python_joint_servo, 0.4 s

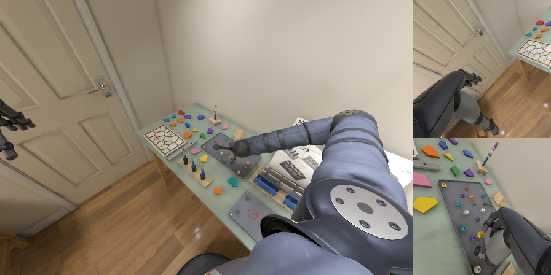R joints 80 75 -116 118 27 -65 107, 452 -398 68, 1 1 -100, 80 -60 0, 4, tips 18 32 106, 18 60 108, 6 44 64, -10 42 58, -22 41 52. L joints 77 36 -35 106 55 -115 42, 548 216 439, 0 0 -100, -100 0 0, 96, tips 15 12 123, 21 -106 124, 4 -106 125, -13 -107 122, -28 -104 102. Torso joints 747. Base. Head -31 44. Camera 120 -42 663, 62 -37 -69, -51 -86 0
right.servo_j([1.394, 1.303, -2.018, 2.060, 0.473, -1.132, 1.865])
right.gripper.move(0.004)
right.move_thumb(0.018, 0.032, 0.106)
right.move_index(0.018, 0.060, 0.108)
right.move_middle(0.006, 0.044, 0.064)
right.move_ring(-0.010, 0.042, 0.058)
right.move_little(-0.022, 0.041, 0.052)
left.servo_j([1.348, 0.633, -0.613, 1.846, 0.960, -2.012, 0.737])
left.gripper.move(0.096)
left.move_thumb(0.015, 0.012, 0.123)
left.move_index(0.021, -0.106, 0.124)
left.move_middle(0.004, -0.106, 0.125)
left.move_ring(-0.013, -0.107, 0.122)
left.move_little(-0.028, -0.104, 0.102)
torso.move(0.747)
base.move(0.000, 0.000, 0.000)
head.move(-0.538, 0.759)

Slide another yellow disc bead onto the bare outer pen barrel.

right.servo_j([1.447, 1.152, -1.912, 2.208, 0.620, -1.455, 1.972])
right.gripper.move(0.001)
right.move_thumb(0.018, 0.034, 0.105)
right.move_index(0.019, 0.056, 0.106)
right.move_ring(-0.011, 0.042, 0.057)
right.move_little(-0.021, 0.041, 0.052)
left.servo_j([1.343, 0.634, -0.613, 1.848, 0.959, -2.009, 0.737])
torso.move(0.749)
head.move(-0.535, 0.760)
